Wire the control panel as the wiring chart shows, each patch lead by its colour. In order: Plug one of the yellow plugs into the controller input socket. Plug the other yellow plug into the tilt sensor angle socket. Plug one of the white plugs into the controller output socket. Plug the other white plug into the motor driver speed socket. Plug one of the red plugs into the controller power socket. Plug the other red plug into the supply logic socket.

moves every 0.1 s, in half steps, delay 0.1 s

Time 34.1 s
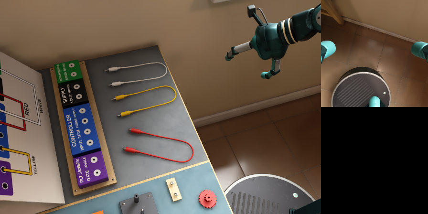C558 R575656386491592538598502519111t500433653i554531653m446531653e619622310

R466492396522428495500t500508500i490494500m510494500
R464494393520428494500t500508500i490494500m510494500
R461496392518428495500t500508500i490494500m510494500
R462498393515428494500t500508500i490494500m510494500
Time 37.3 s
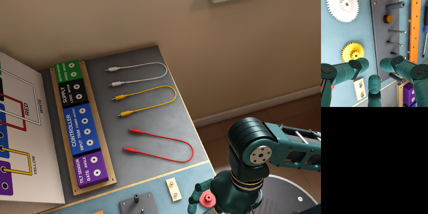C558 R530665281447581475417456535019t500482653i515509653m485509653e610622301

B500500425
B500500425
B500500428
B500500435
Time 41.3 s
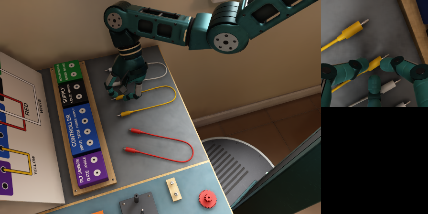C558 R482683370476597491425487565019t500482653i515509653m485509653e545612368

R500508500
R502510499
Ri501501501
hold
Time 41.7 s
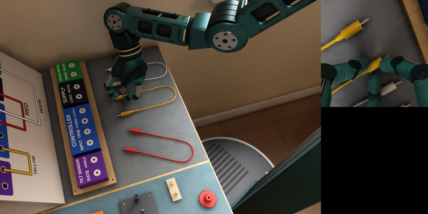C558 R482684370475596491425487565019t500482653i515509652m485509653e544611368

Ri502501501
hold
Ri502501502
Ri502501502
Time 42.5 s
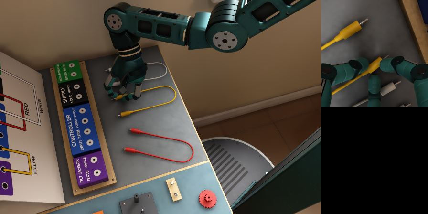C558 R481684370475596491425487565020t500482653i516509652m485509653e544611368

R496506497
hold
R501506497499500503500t500505500i499500500m505497500
R501506497499500507500
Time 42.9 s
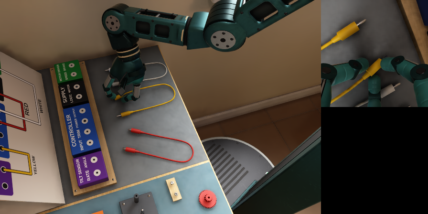C558 R481685370475596491425487565020t500482653i516509653m485509653e543611368

R500508500497500511500t500501500m505497500
R498508501495500512500t500501499i498499499m502499499
R498510501496500509500t500507497i491495496m508495495
R497510499499500507500t500508497i490494495m509495495
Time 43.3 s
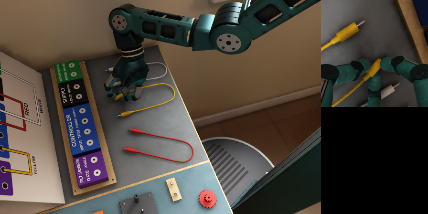C558 R481685370468594488426483565015t500485652i516509653m488507653e546613368

R497508499500500504500t500508497i490494495m510495495
R499506498t500508497i490494495m511494494
R497504499t500509496i489493494m512493493
R497500499
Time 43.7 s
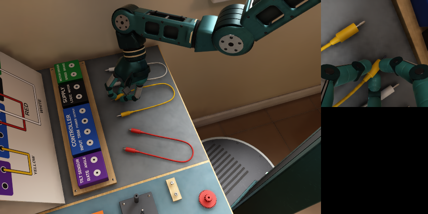C558 R481685370466593487426482565012t500486652i514508652m489506652e548613368

R499492498t500510496i487492493m514492492
R500484500t500511495i486492492m515491491
R502476499t500512494i485491492
R500472500t500513493i484491490m516491490
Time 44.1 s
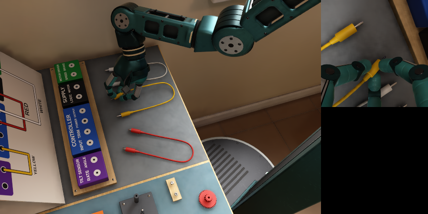C558 R480683370466593488426482565011t500486652i514508652m489506652e549614368

R500478500
Rt500513494i488493493
R500498500
hold
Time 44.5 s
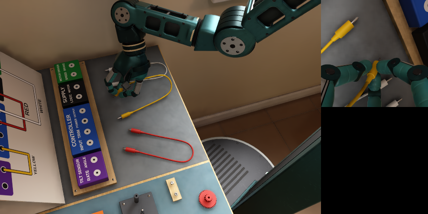C558 R480679370466593488426482565007t500487652i511506651m491505651e549614368

hold
R499490498508486511500
R501480497520470521500t500513493i489493493m514490491
R505468493531456529500i489493493m514490491
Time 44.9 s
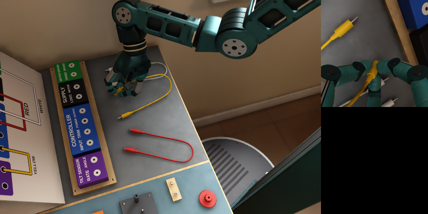C558 R480678370462592489423475559007t500487652i511506651m491505651e550615367

R509454491541444535500i489493493m514490491
R512442489547438534500t500514493i488492493m515489490
R515436490550434530500t500516491i486491491m517488488
R517430489552434525500t500518490i484489489m519486486
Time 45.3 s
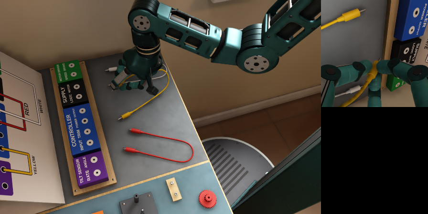C558 R482667368444582495418445513007t500487652i511506651m491505651e562620361

R519428490553436519500t500519489i483489488m520486485
R519424488555436514500i483489488m520486485
R517422489557436509500i483489488m519486485
R516418487559440505500i483489488m519485485
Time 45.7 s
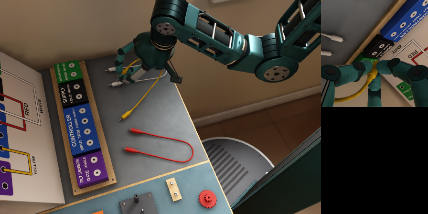C558 R485651366435576496434441453007t500488652i510506651m491505651e572622357

R518414486558444503500i483489488m519485485
R521408484556448500500i483489489m519485486
R527402483556452500500t500518490i480489487m521488485
R539404479552458500500
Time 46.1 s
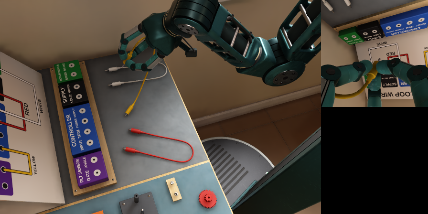C558 R490632363434575501463469412007t500487652i510506651m491505651e574622354

R551418477546460498500
R560480473536464483500
R556548468526468468500
R520590465516478467500
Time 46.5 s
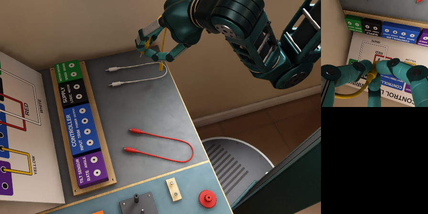C558 R501622358439579507489500401007t500487652i510506651m491505651e577623353

R474600459507486474500t500513493i487492491m516491490
R440592450501494484500t500514493i486492491
R426578442495498491500t500516492i484491489m519489488
R419564436495502496500t500518490i481489487m521488485
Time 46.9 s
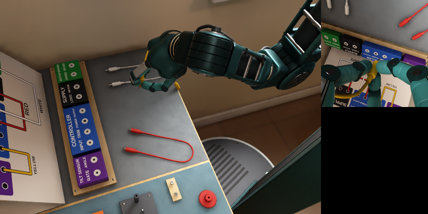C558 R495642349452588506499506400007t500487652i510506651m491505651e578623352

R418556435498506496500t500519489i480489486m522487484
R421550436503506496500
R424546441504506495500
R427546448509506495500
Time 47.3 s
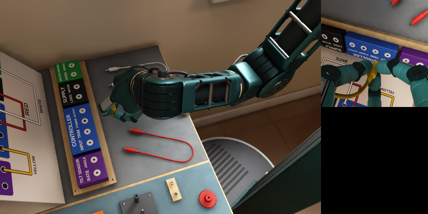C558 R479654335455589508496507400007t500487652i510506651m491505651e563619344

R436546455511506494500
R449546468512504493500
R463544481511502492500
R478538493510502493500
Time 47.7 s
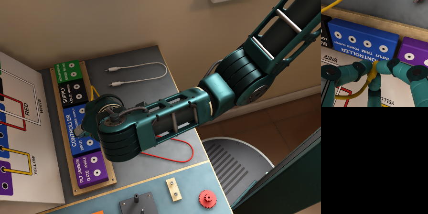C558 R467664327460590518492516402007t500487652i510506651m491505651e547611334

R491530500508502494500
R499516503
Rt500516491i483490489m519489487
R501500502t500513494i487492492m515491491
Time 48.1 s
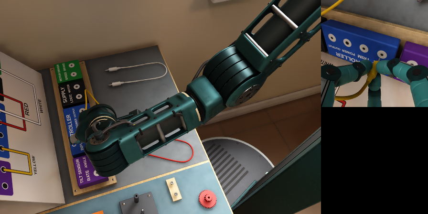C558 R465669327463590523492521403007t500487652i510506651m491505651e540605329

Rt500513493
Rm516491490
hold
R500500500501498497500
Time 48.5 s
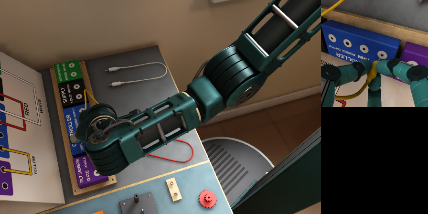C558 R465669327463590522492521403007t500487652i510506651m491505651e540605329

R500502500498494492500
R500502500498492492500
R500504500
R500504500
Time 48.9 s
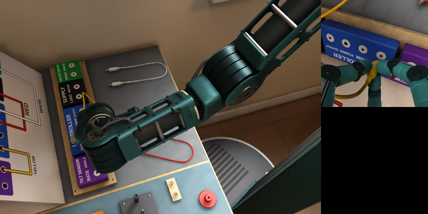C558 R465669327466592520497520402007t500487652i510506651m491505651e539605330

hold
hold
R500504500
R500506500
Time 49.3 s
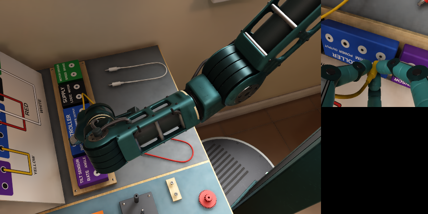C558 R465670327466592520497520402007t500487652i510506651m491505651e539605330

R500508500
R502508499
R502508499
R500508500
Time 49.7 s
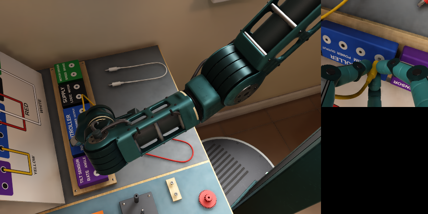C558 R465671327466592520497520402007t500487652i510506651m491505651e539604329

hold
Rt500515492i485491490m518489488
Rt500517491i482490488m520488486
Rt500519489i480489486m522487484
R500504500499500498500t500516491i483490489m519489487
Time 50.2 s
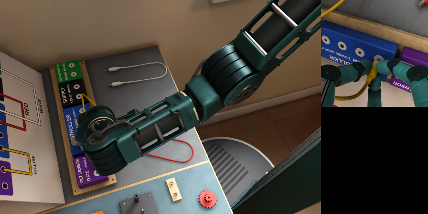C558 R465672327466592520497521402007t500487652i510506651m491505651e539604329

R500504500498500496500t500513494i488493493m515491491
R500502500498500496500t500510496i491495495m511493494
R501502502497500495500t500508496i494496496m509495495
R501504502497500495500t500507497i495497497m507496496
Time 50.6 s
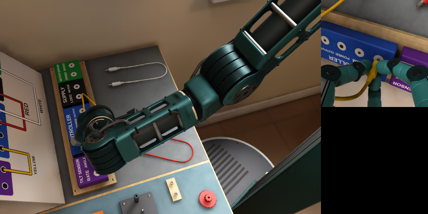C558 R465672327468593520497520402007t500487652i510506651m491505652e538604329

R500504500497500495500t500506497i497498498m506496497
Rt500505498i497498499m505497498
R501504502498500496500t500504498i498499499
Rm504497498
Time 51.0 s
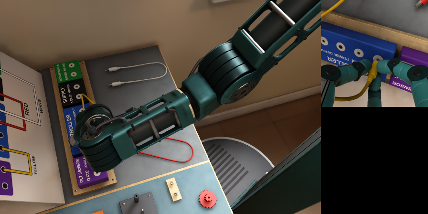C558 R465672327470594518497518402008t500487652i511506651m490506652e537603329

Ri498499499
Rt500504499
Rt500505498i496498498m506496497
R500504500499500498500t500512494i488493493m515491491
R501506502496500497500t500520488i479488485m524486482
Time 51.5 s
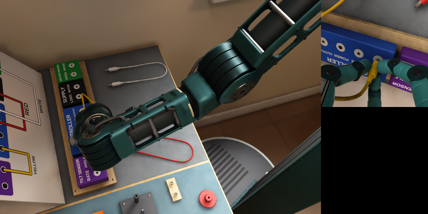C558 R465672327471594518498518402009t500486653i511506651m490506652e537603329

R501510502495500496500t500523486i476486481m527484478
R501514502i476486482m526485479
R501518502
R500518500i477487483
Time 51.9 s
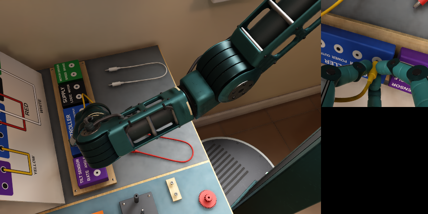C558 R465673327473595516498516401006t500488652i510506650m492505651e536602330

R500522500
R501524502
hold
R501516502
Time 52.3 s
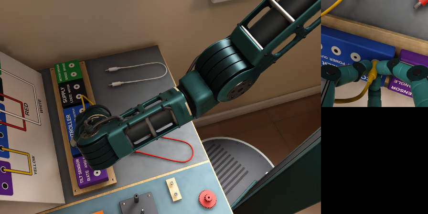C558 R465675327472595516498516401006t500488652i510506650m492505651e535601329

hold
hold
R501510502t500520489i479488486m523487483
R500504500t500515492i485491491m517490489
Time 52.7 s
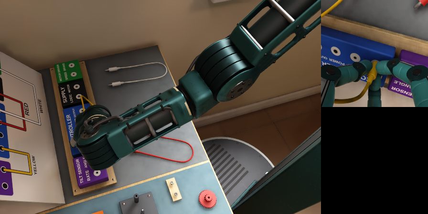C558 R464675327472595516498516401006t500488652i510506650m492505651e535601329

R502500499t500511494i489494494m513492492
R502496499t500509496i492495496m510494494
Rt500507497i494497497m508495496
Rt500505498i497498498m505497497
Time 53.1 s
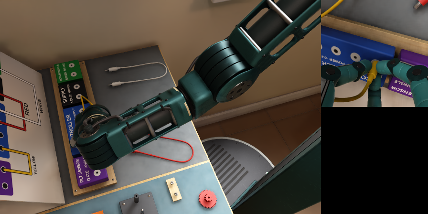C558 R465675327473595516498516401007t500487652i510506650m491505651e535602330

Rt500504498i499499499m504498498
hold
Rt500503499i499499500m503498499
Rt500501500i499500500m501499500
R500500500t500499500i500500499m499500500
Ri501500500
R500500500t500498500i502501500m498501500
R504496498t500498500i502501500m498501500
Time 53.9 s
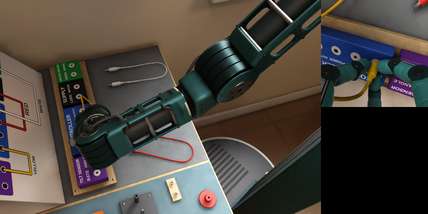C558 R465674327473595516498516401011t500485653i512507651m489506652e535602330

R507492496t500497500i503501500m497502500
R514484493m496502500
R523478488
R534466480504500507500i501501501
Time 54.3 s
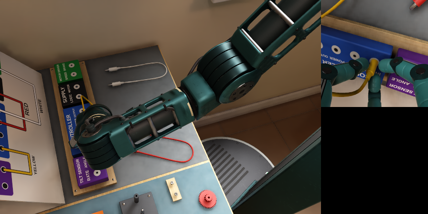C558 R466673326473595516498516401017t500482653i514508651m486508652e538604330

R542460473509500513500
R542464473511500517500i501501501
R534474480511500517500
R519488490m499500500
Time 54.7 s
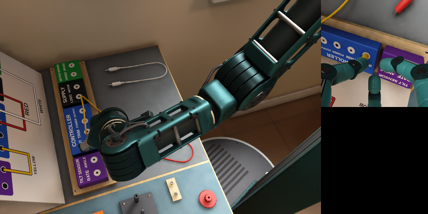C558 R474665321465592520497520402020t500481653i515509652m485509652e547610330

hold
R498500501500500500500
hold
R503500501
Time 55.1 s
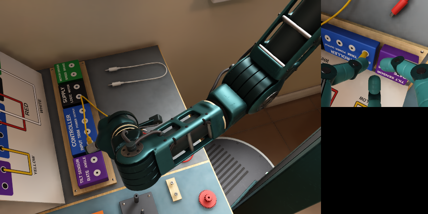C558 R476663320462589523496523403020t500481653i516509652m484509652e550611329

R519504501498494501500
R540508504498488501500
R565510511497480499500
R581510516497472499500
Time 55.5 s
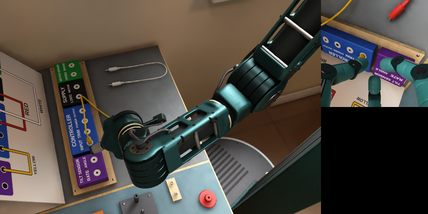C558 R480664320460589520500522402020t500481653i516509652m484509652e555614332

R591512518498464496500
R595514518503460492500
R597520517509454486500
R594526516517450480500
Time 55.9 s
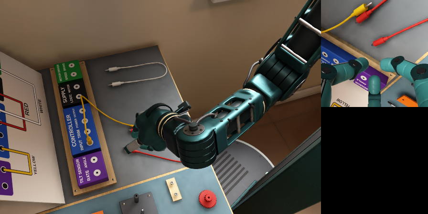C558 R498666324459591510524521405020t500481653i516509652m484509652e574622346

R586536513524448474500
R575544510528450472500
R558546508525456475500
R541540505521466480500
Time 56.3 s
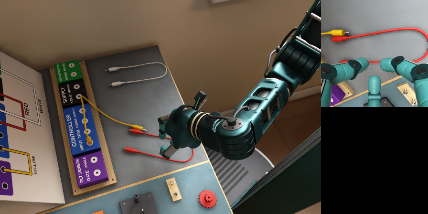C558 R517674327472595512560528425020t500481653i516509652m484509652e586623357

R522524502511480487500
R507512501
R504518500
R506528499
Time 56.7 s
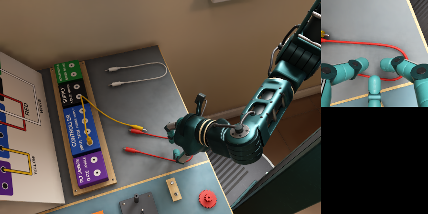C558 R523679328478596518575528439020t500481653i516509652m484509652e588623359

R510526497
R511518494
R519510492
R527504490
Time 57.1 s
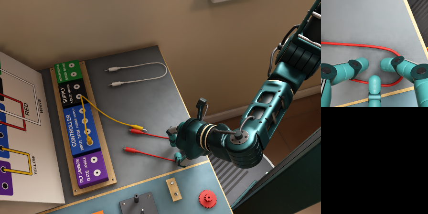C558 R525685327478596517574528439020t500481653i516509652m484509652e588623359

R531502486
R533502481
R533500476
R532500472i501501501
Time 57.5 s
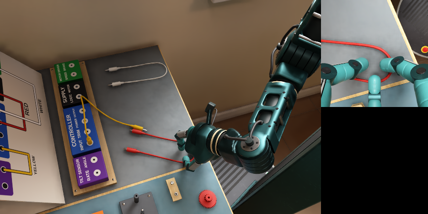C558 R531685324478596517574528439019t500481653i515509652m485509652e588623360

R531502472
R525500478m499501501
R516500487
R506496494
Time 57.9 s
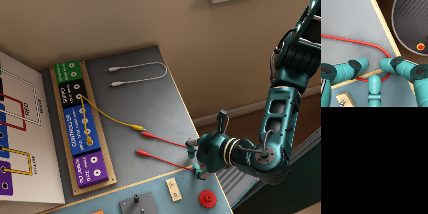C558 R537685319478596518574528439019t500481653i515509652m485509652e586623359

R496480505
R483462511
R473450517
R468448521
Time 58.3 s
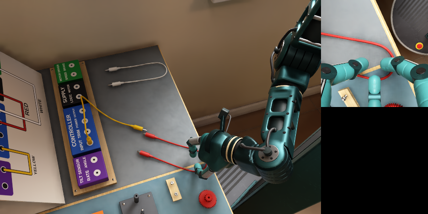C558 R537681319479596517574527439021t500481653i516509653m484509653e587623359

R479466516
hold
hold
R500500500
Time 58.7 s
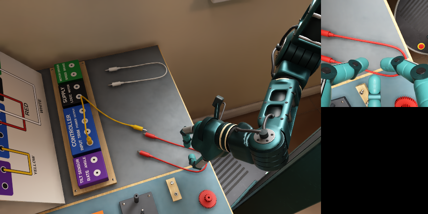C558 R532674322479596517574527439021t500481653i516509653m484509653e588623360

R496498502500502500500
R484490508496512500500
R469482519492526497500
R450472529486538496500
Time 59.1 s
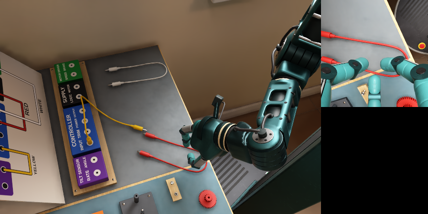C558 R531673323479596517572527436021t500481653i516509653m484509653e587623360

R435466536483548493500
R425466542482550491500
R421472544485546488500
R419484547487538480500
